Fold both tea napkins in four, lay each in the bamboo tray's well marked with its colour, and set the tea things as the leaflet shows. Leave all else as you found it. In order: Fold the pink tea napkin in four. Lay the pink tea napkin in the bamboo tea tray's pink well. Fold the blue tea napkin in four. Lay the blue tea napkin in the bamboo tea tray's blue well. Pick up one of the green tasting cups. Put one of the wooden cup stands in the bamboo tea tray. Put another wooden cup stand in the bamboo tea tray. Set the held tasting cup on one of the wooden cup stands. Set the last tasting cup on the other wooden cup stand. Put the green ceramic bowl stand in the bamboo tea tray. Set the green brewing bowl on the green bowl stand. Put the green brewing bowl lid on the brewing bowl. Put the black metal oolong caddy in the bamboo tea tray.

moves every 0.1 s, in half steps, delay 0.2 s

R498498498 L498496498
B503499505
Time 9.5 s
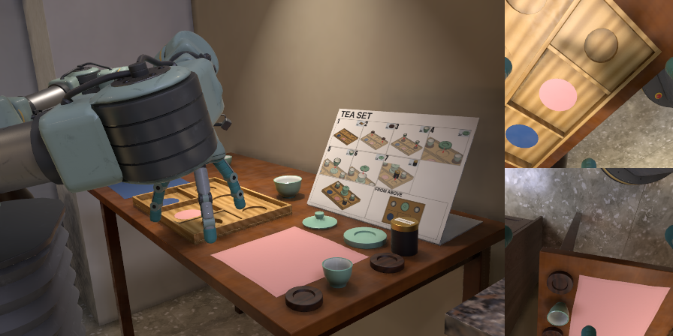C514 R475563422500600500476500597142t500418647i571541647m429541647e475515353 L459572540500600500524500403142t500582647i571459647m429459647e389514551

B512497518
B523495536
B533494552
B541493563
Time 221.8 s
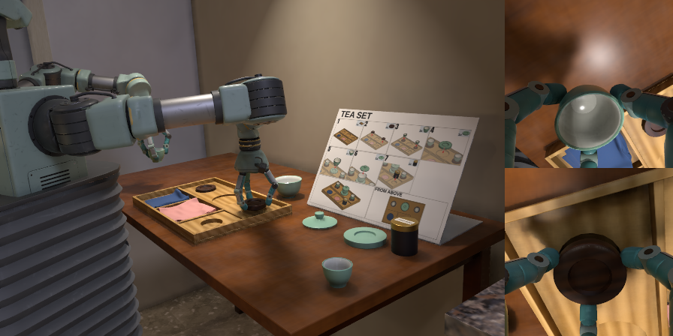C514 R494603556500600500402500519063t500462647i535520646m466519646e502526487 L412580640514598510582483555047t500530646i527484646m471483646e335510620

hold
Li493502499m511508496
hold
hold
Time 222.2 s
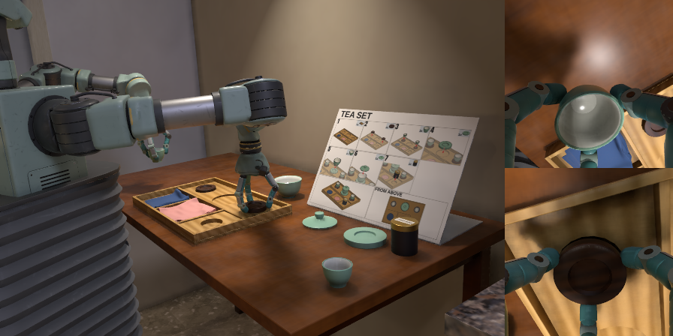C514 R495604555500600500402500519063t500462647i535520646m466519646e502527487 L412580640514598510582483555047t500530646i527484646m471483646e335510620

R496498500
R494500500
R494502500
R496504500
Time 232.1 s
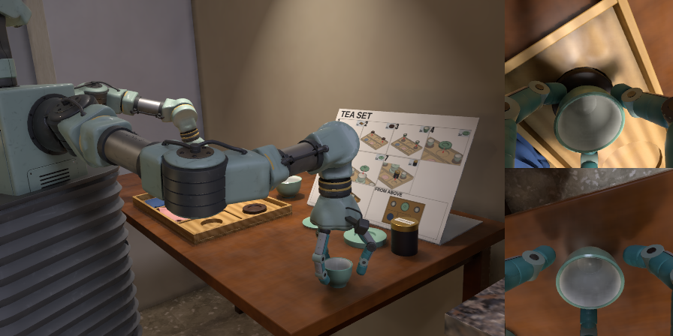C514 R533604450500600500402500519070t500458647i537522647m463521647e474545410 L454602616519598510581479554049t500532646i528484647m471484646e374527606

Rt500506500i495497500m505497500 Lt500512500i510494500m491495500
Rt500506500i495497500m505497500
Rt500506500i495497500m505497500 Lm496497500
Rt500506500i495497500m505497500
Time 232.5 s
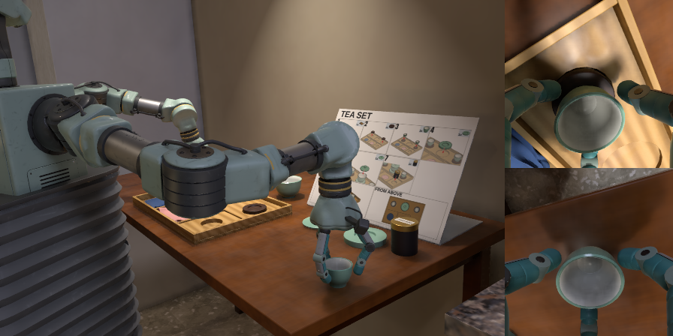C514 R533604450500600500402500519058t500464647i532519647m468519647e474545410 L454601616519598510581479554064t500540646i534480647m464480646e374527606

Rt500500499i500499500m505497500
Rt500504499i496497499m503498499
Rt500507498i491494497m507496497
Rt500510497i487493495m510494496
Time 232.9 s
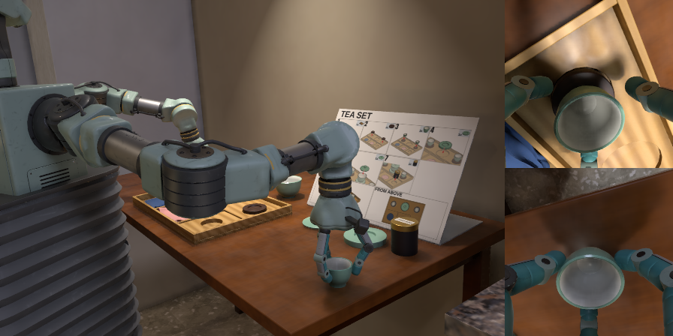C514 R533604450500600500402500519051t500467647i530518648m472516647e474545410 L454601616519598510581479554075t500545646i539477646m461477646e374527606

hold
Ri489493496
hold
hold
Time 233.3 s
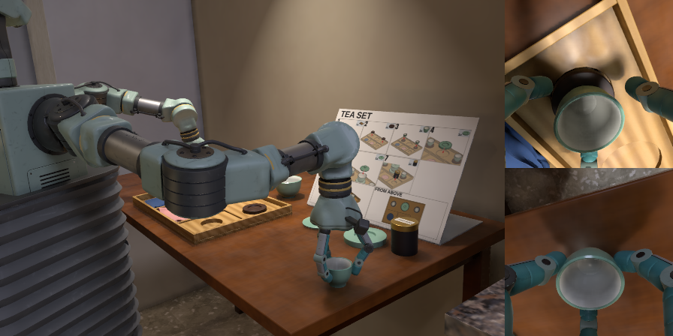C514 R533604450500600500402500519049t500468647i529517647m472516647e474545410 L454601616519598510581479554075t500545646i539477646m461477646e374527606

hold
R496474500 L498484498
R496450504 L496470498
R491430517 L494448498
R484424535 L490438499
R472430564e525482522 L482428503
R465438590 L474430504
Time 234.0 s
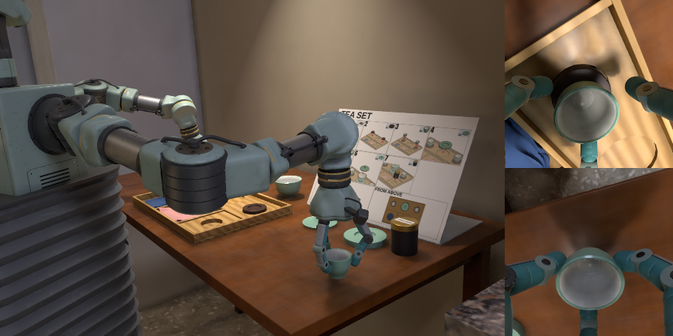C514 R533598451500600500402500520049t500468647i529517647m472516647e475543410 L454598616519598510581479554075t500545646i539477646m461477646e373524607

R459454608 L465438510498498500500
R459468612 L459450512498496500500
R459480610 L451460515498492502500
R462486606 L443466517498490502500
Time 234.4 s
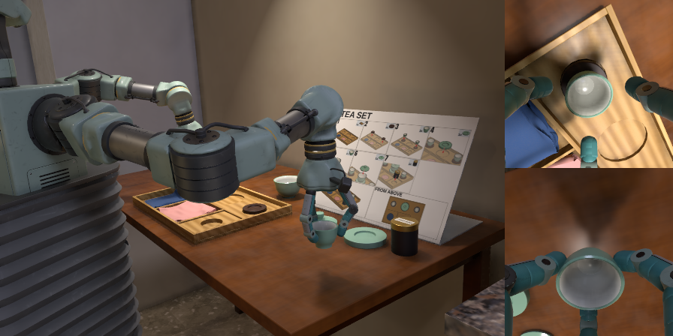C514 R528588464501600500402501519049t500468647i529517647m472516647e479539413 L451587617519598510581478555075t500545646i539477646m461477646e369516608

R462488604 L437472520498490504500
R462488606 L433474522498490502500
R461488608 L428478524498490504500
R461490610 L426480524498490502500
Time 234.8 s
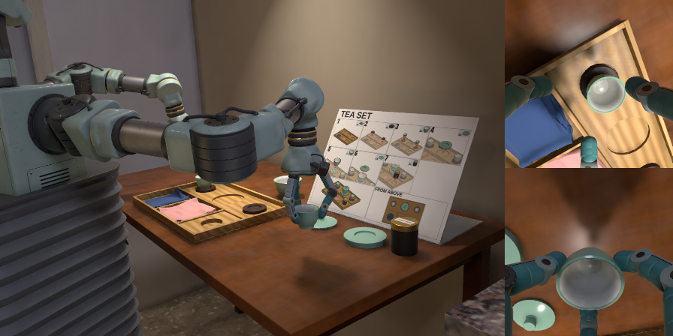C514 R521586482500600500402500519049t500468647i529517647m472516647e486535422 L442581619518598510578480559075t500545646i539477646m461477646e361511612

R459492610 L424482526498490504500
R459492610 L426482524498490502500
R459494610i490492497m510496497 L429484522498490502500
R461494610e534460600 L431484520500490500500
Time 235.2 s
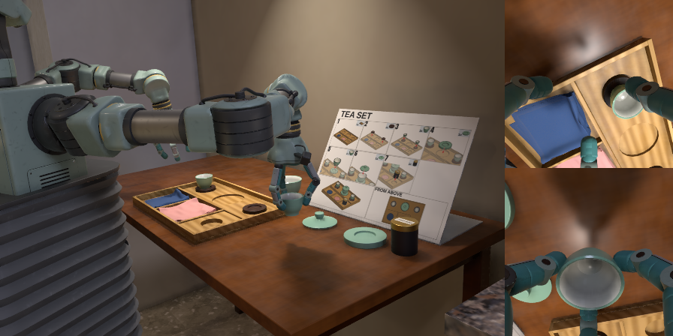C514 R515584501500600500402500520049t500468647i529517647m472516647e493529434 L430578624516598510575482563075t500545646i539477646m461477646e351508616

R459496608 L431486520500492500500
R459496608 L431486520500492500500
R457496608 L431486520498492500500
R457500608 L431488520498492500500
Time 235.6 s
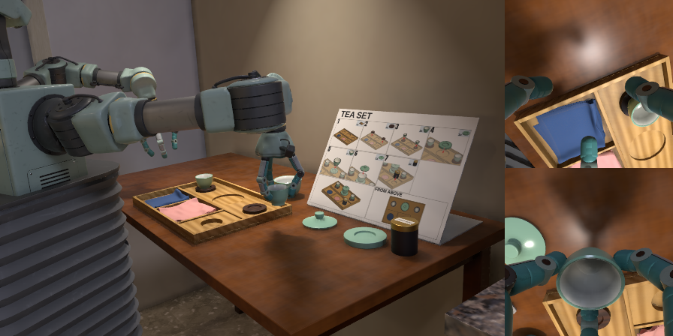C514 R509584520500600500402500519049t500469646i530517647m473516647e499522450 L419576627515598510571482568075t500545646i539477646m461477646e340506618

R456508606 L429490520498492500500
R456514602 L429490518498492500500
R458518592 L433490516
R463518580 L441494514498494500500
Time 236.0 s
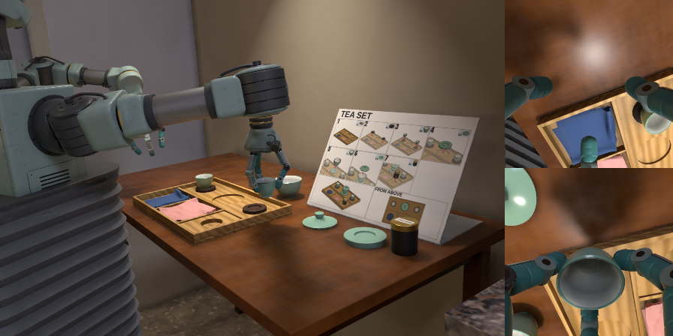C514 R502585538500600500402500519049t500469646i530517647m473516647e502519468 L407574631515598510568483571075t500545646i539477646m461477646e329505620

R470516562m509494497 L455496511
R477512545 L465496508500496500500
R486506525
hold
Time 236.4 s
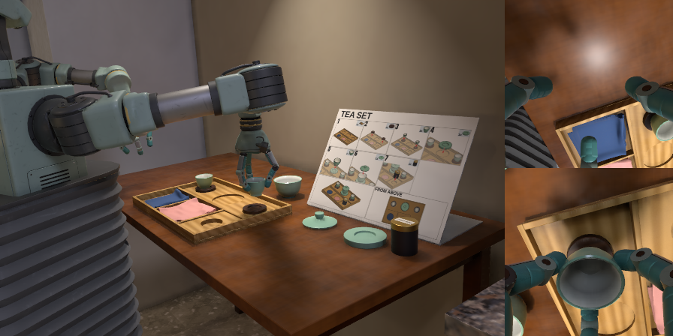C514 R495588552500600500402500519049t500469646i530517647m473516647e502519483 L397573634515598509566483574075t500545646i539477646m461477646e319505620

R498498502i489493497 L496498498
hold
hold
hold
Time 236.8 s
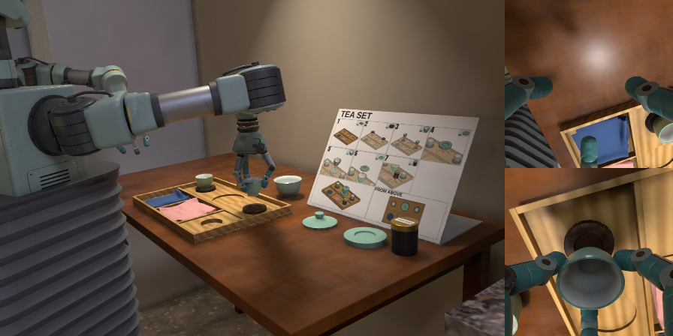C514 R494589556500600500402500519048t500469646i530517647m473516647e502520486 L395573634515598510565483574075t500545646i539477646m461477646e317505620

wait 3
R498506498
R498516498i488494496
R500526496
R500530498
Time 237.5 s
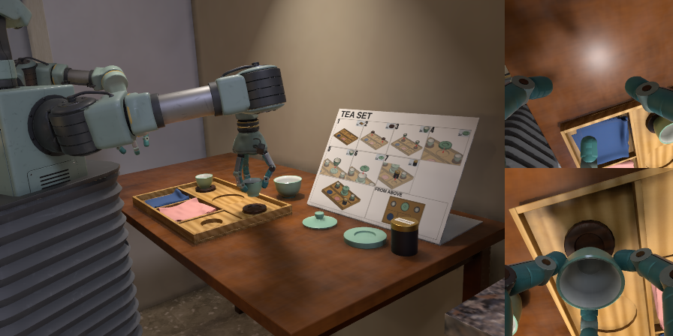C514 R494590556500600500402500519048t500469646i529517647m473516647e502520486 L395573634514598510565483574075t500545646i539477646m461477646e317505620

R500530498
R498528498
R498524498
R498518500
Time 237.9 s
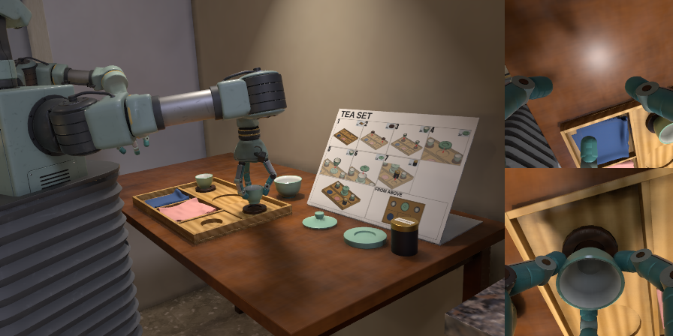C514 R494596556500600500402500520048t500469646i529517647m473516647e502522486 L395573634514598510565483574075t500545646i539477646m461477646e317505620

R498512500e499502510
R498506500
Ri490492497
L498500498
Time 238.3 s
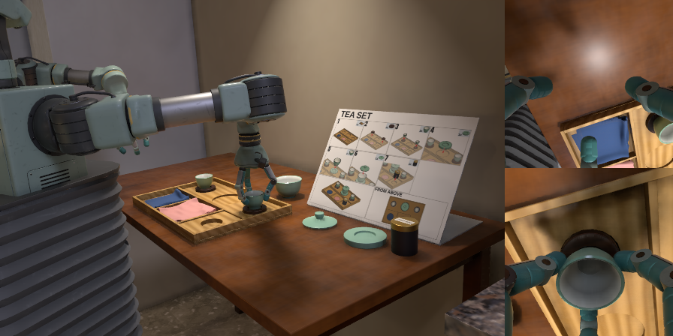C514 R494599556500600500402500519048t500469646i529517647m473516647e502524487 L395573634514598510565483574075t500545646i539477646m461477646e317505620

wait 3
Rt500504499i494496498m505497498
Rt500499500i499500500m500499500
Rt500499500i501501500m499501500
Rt500498500i502501500m498502500
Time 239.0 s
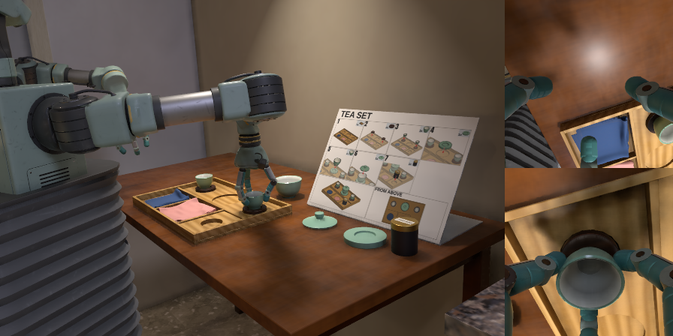C514 R494599556500600500402500519049t500468647i529517647m473516647e502524487 L395573634514598510565483574075t500545646i539477646m461477646e317505621

Rt500497500i503502500m497502500
Rt500492500i507504500m493504500
Rt500487500i510505500m489506500
Rt500490500
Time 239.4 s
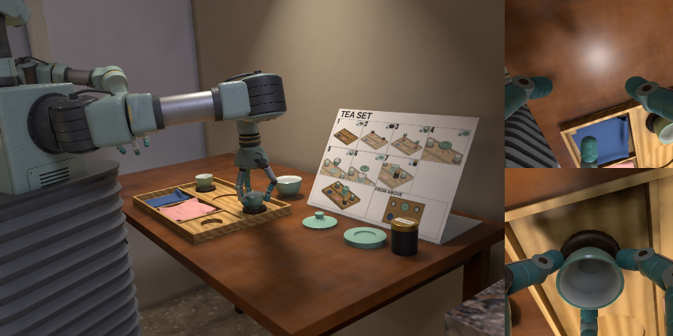C514 R494599556500600500402500519055t500465647i532519647m470518647e502524487 L395573634514598510565483574075t500545646i539477646m461477646e317505621

hold
hold
Rt500499500i500501500
hold
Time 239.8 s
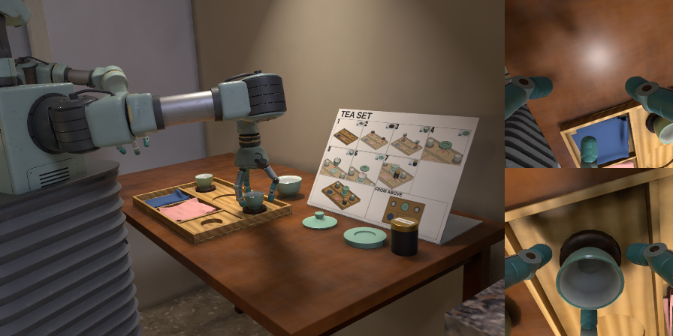C514 R494599556500600500402500519077t500454647i541523647m460523647e502524487 L395573634514598510565483574075t500545646i539477646m461477646e317505621

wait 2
R496476498t500492500i507504500m492504500
R498454498t500483500i514508500m485508500
R505434490t500483500i515508500m485509500
R515430481500498500500
R539438456500496500500i505502499
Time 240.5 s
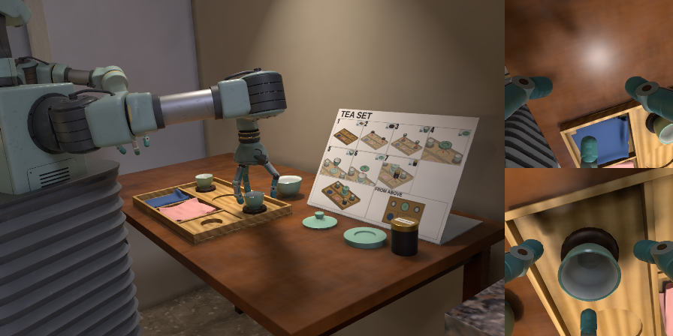C514 R494595556500600500402500519099t500442647i549529648m450528647e502523487 L395573634514598510565483574075t500545646i539477646m461477646e317505621

R562452436500494500500
R575470422498492500500
R577484420498490500500
R575494422498490500500
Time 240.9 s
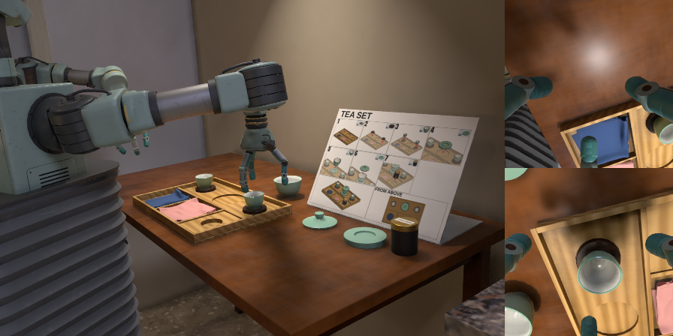C514 R502586548500600501401500517114t500435647i556532647m444533647e502518479 L395573634514598510565483574075t500545646i539477646m461477646e317505621

R577498424500490500500
R577498424500490498500
R579500425500490498500
R579500425500490498500
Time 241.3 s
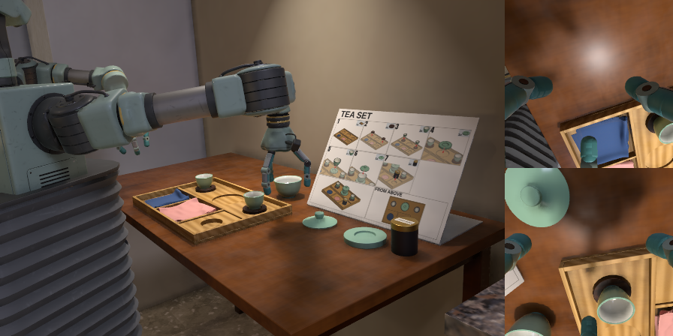C514 R515585536500600500401500511114t500435647i556532647m444533647e502519467 L395573634514598510565483574075t500545646i539477646m461477646e317505621

R579502427500490500500
R577502426500490500500
R576502428498490500500
R576504428498490498500
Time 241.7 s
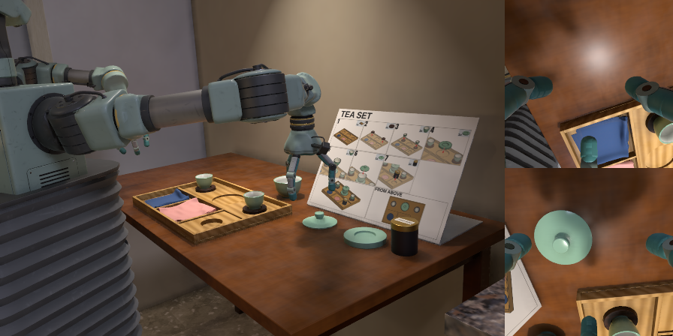C514 R529586523500600501400500505114t500435647i556532647m444533647e501521458 L395573634514598510565483574075t500545646i539477646m461477646e317505621

R576506430500492498500
R574514430500492498500
R570520430500492498500
R564524436500492498500
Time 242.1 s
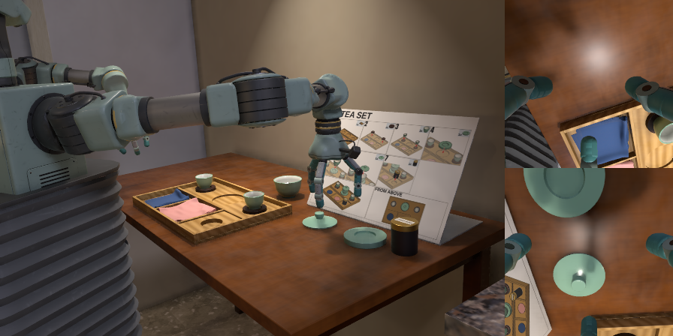C514 R542587511500600500400500500114t500435647i556532647m444533647e500522454 L395573634514598510565483574075t500545646i539477646m461477646e317505621

R557524445500492498500e503502516
R545520459e507502522
R534512470498496498500
R517504481
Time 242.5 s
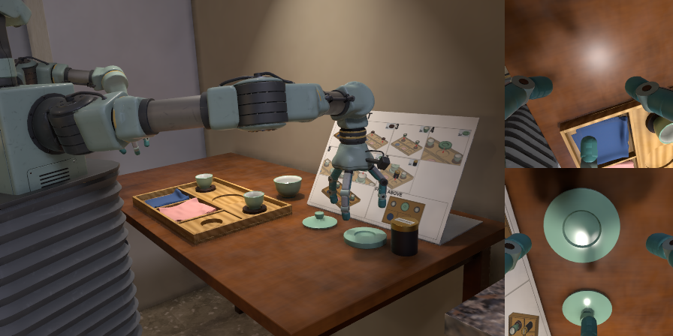C514 R554592501500600501400500495114t500435647i556532647m444533647e500524454 L395573634514598510565483574075t500545646i539477646m461477646e317505621

R507500490
hold
hold
hold
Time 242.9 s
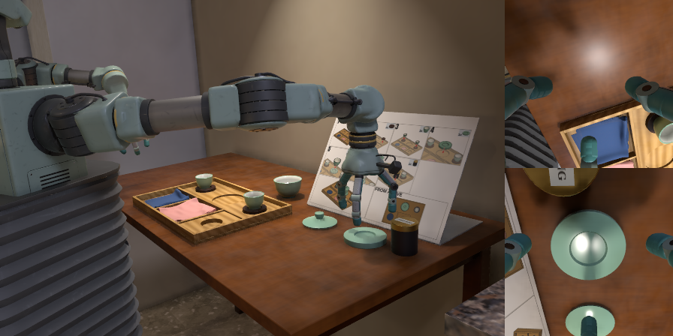C514 R557593498500600500400500494114t500435647i556532647m444533647e501524456 L395573634514598510565483574075t500545646i539477646m461477646e317505620

hold
hold
R496496500
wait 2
R496512500
R496530500
R496546500
R496552500
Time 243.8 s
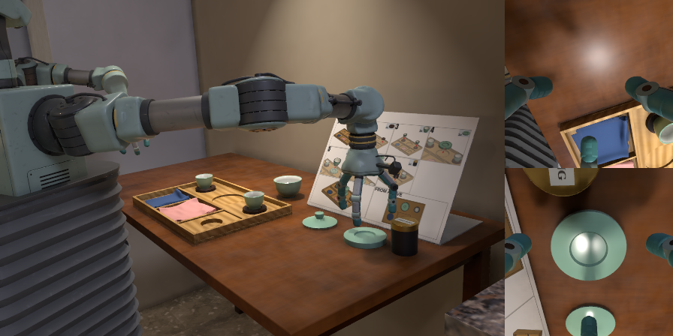C514 R557595498501600500400501494114t500435647i556532647m444533647e501524456 L395573634514598510565483574075t500545646i539477646m461477646e317505620

R498548500
R498542500502500500500
R498532498
R496522498
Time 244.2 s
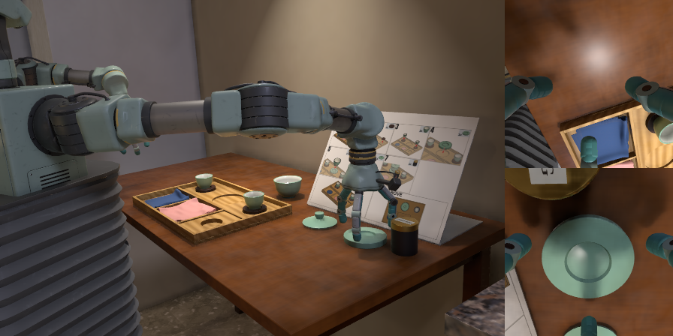C514 R557604498500600500400500494114t500435647i556532647m444533647e501527457 L395573634514598510565483574075t500545646i539477646m461477646e317505620

R496514498
R498506500
hold
hold
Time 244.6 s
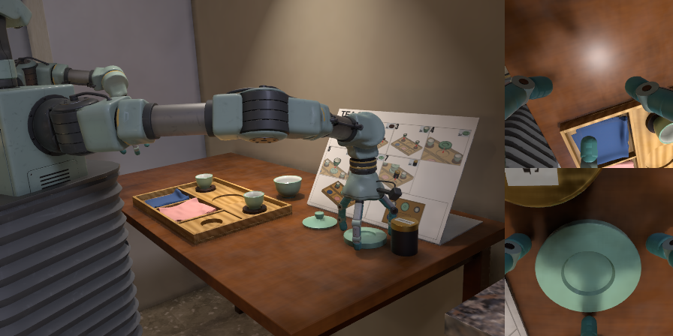C514 R557608498500600500400500494114t500435647i556532647m444533647e502529458 L395573634514598510565483574075t500545646i539477646m461477646e317505620

hold
Rt500505500i496498500m503498500
Rt500506500i495498500m504498500
Ri495498500m504498500
Ri495498500m504498500
Ri495497500m504497500
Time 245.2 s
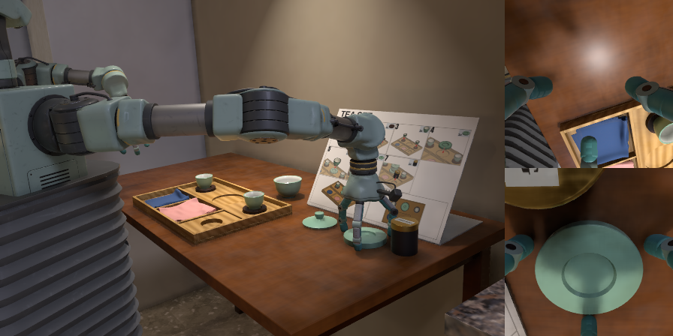C514 R557608498500600500400500494108t500438647i554531647m446531647e502530458 L395573634514598510565483574075t500545646i539477646m461477646e317505620

Rt500501500m504497500
Rt500502500i496497500m504497500
Rt500503500i500499500m504498500
R496496500t500504500m504498500
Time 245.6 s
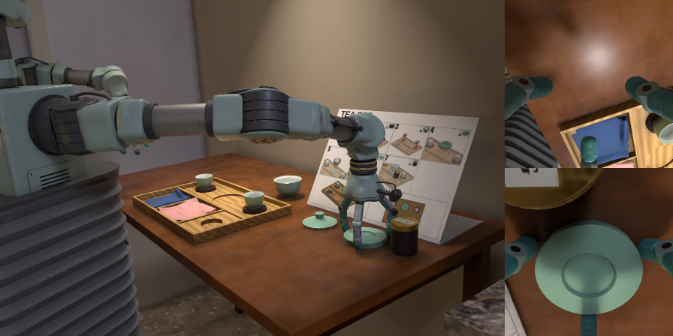C514 R557608498500600500400500494099t500441647i549528646m451528647e502530458 L395573634514598510565483574075t500545646i539477646m461477646e317505620

Rt500504500m504498500
Rt500501500i496498500m503498500
Rt500505500i491495500m507496500
Rt500508500i486493499m511493499
Ri488493499
hold
Rt500508500i490494500
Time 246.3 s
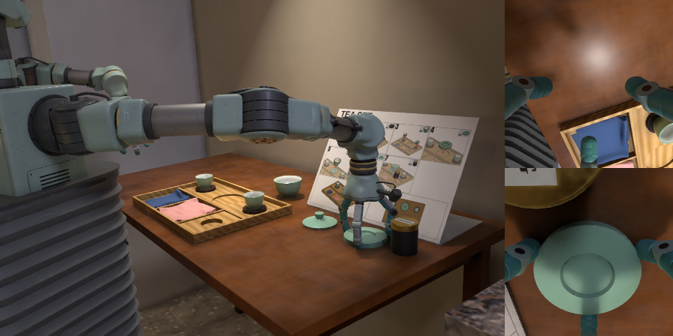C514 R557608498500600500400500494093t500443647i547527646m454526647e502530458 L395573634514598510565483574075t500545646i539477646m461477646e317505620

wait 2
R496494498t500512500i485491499m515492499
R496490498t500513499i484491498m516491498
R496482500
R498472500
R498460500 L496498500
R498452500
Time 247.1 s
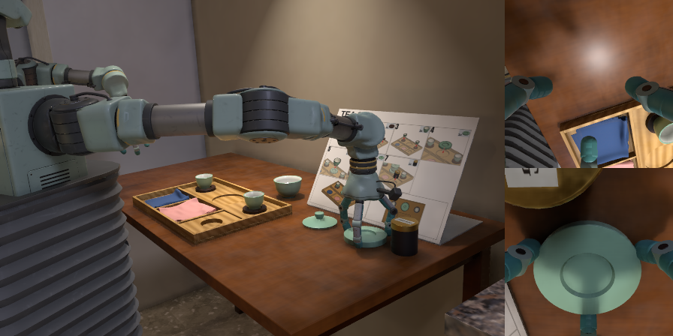C514 R557607498500600500400500494092t500444647i546527647m454526647e502529458 L395573634514598510565483574075t500545646i539477646m461477646e317505620

R496462500i485489498
R496476500
hold
hold
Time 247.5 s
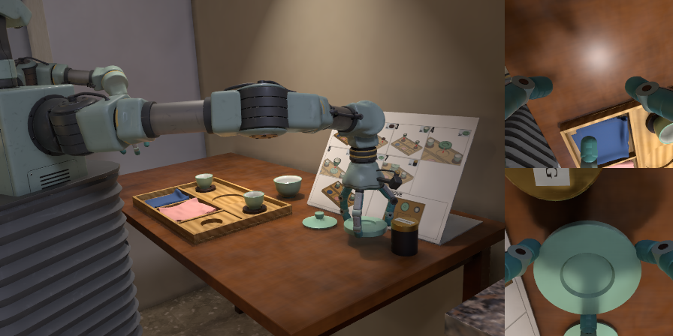C514 R557601498500600500400500494092t500444647i546527647m454526647e501527457 L395573634514598510565483574075t500545646i539477646m461477646e317505620

hold
R488478507
R477460519
R462440532
R451432543
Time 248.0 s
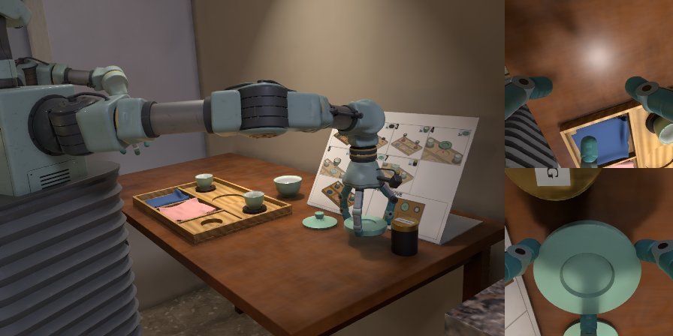C514 R557601498500600500400500494092t500444647i547526647m455526647e501527457 L395573634514598510565483574075t500545646i539477646m461477646e317505620

R443440553
R438454558
R432468564
R430476568
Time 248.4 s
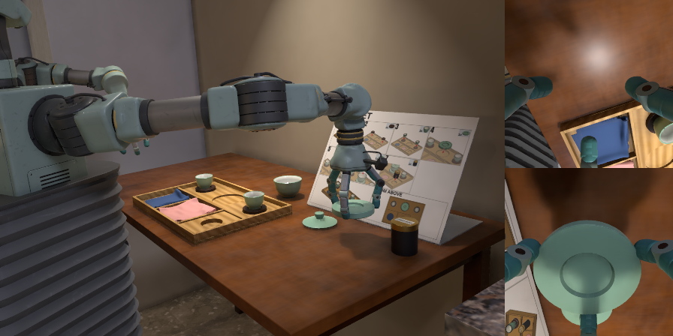C514 R550591505501600500400501494092t500444647i547526647m455526647e501523454 L395573634514598510565483574075t500545646i539477646m461477646e317505620

R426478572m515490498e504482528
R423480576
R421480577
R421484577
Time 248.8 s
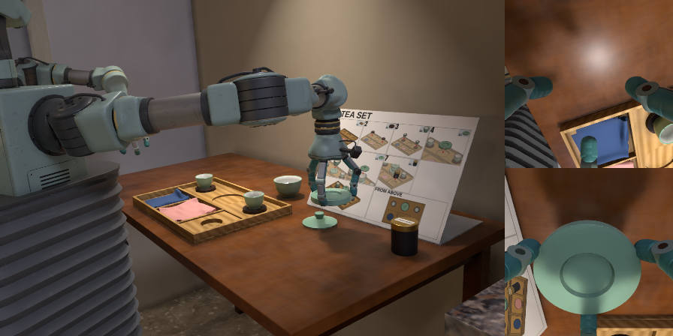C514 R539587516501600500400501494092t500444647i547526647m455526647e501521456 L395573634514598510565483574075t500545646i539477646m461477646e317505620

R421486577
R421490577
R421492577
R423494578
